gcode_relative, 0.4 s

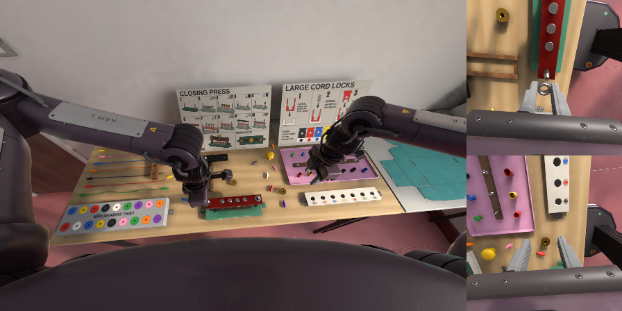R 384 -297 156, 0 0 -100, -100 -5 0, 44. L 318 93 145, 0 1 -100, -100 -5 0, 21. Base. Head -2 56. Camera 126 -5 690, 55 -1 -83, -3 -100 0

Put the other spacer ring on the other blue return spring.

T1 G91 G1 X-0.1 Y0.7 Z0.3
T2 G91 G1 X-3.1 Y-9.7 Z-1.9 A0.0 B0.0 C0.0 S0.5
